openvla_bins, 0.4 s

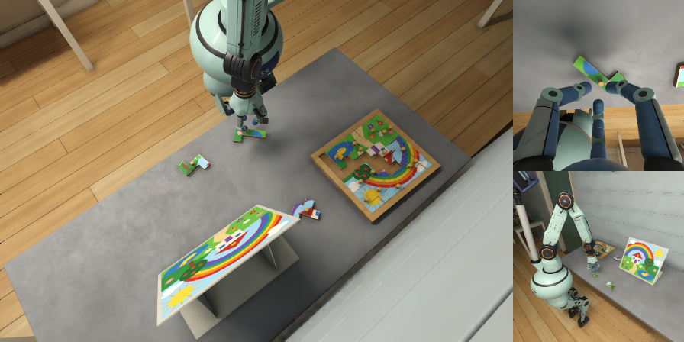R -27 -153 1018, 3 42 91, -100 8 -1, 26, tips 0 -21 147, 18 10 146, -18 10 147. Base. Camera 932, -2 -42 -91

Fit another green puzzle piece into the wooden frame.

123 134 142 129 131 136 47 128 128 128 128 128 128 128 128 128 128 128 128
